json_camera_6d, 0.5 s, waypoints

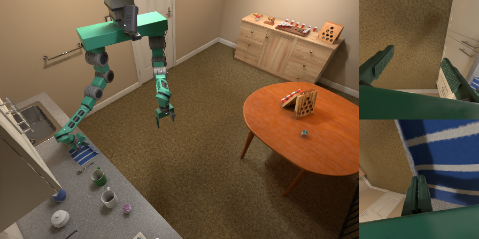R -694 193 1562, 34 34 88, -60 80 -8, 2. L -96 23 1405, 0 68 73, -86 38 -35, 104. Base. Camera 1301, 0 -68 -73
{"right": {"position": [-0.694, 0.193, 1.562], "rotation": [0.727, 0.499, -0.472, -0.598, 0.798, -0.078], "gripper": 0.002}, "left": {"position": [-0.096, 0.023, 1.405], "rotation": [0.517, 0.626, -0.583, -0.856, 0.378, -0.353], "gripper": 0.104}, "base": [0.000, 0.000, 0.000]}

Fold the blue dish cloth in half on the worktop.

{"right": {"position": [-0.703, 0.199, 1.555], "rotation": [0.725, 0.504, -0.469, -0.564, 0.826, 0.015], "gripper": 0.001}, "left": {"position": [-0.096, 0.023, 1.405], "rotation": [0.517, 0.628, -0.581, -0.856, 0.379, -0.352], "gripper": 0.104}, "base": [0.000, 0.000, 0.000]}
